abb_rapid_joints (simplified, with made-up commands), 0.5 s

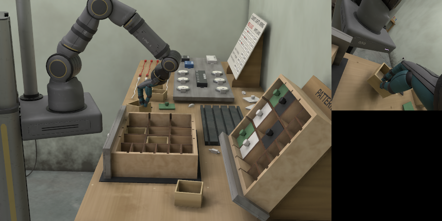R joints 29 26 12 109 18 78 -150, 350 -41 71, -4 3 -100, -55 83 5, 0, tips 13 35 104, 18 44 106, 1 45 104. Torso joints 530. Base. Camera -85 -1601 593, 30 90 -32, 95 -31 1
MoveAbsJ [29.3,26.5,11.6,109.3,18.4,78.1,-150.0], v10, fine, tool0;
g_MoveTo 0.0;
Set_thumb [12.7,34.7,104.0];
Set_index [17.7,44.4,105.7];
Set_middle [1.3,44.7,104.3];
Set_torso [529.5];
Set_base [0.0,0.0,0.0];

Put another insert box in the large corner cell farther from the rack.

MoveAbsJ [32.3,16.7,10.8,107.3,21.4,88.9,-145.9], v150, fine, tool0;
g_MoveTo 0.5;
Set_thumb [18.0,72.7,78.0];
Set_index [15.0,15.5,87.7];
Set_middle [4.8,31.6,96.3];
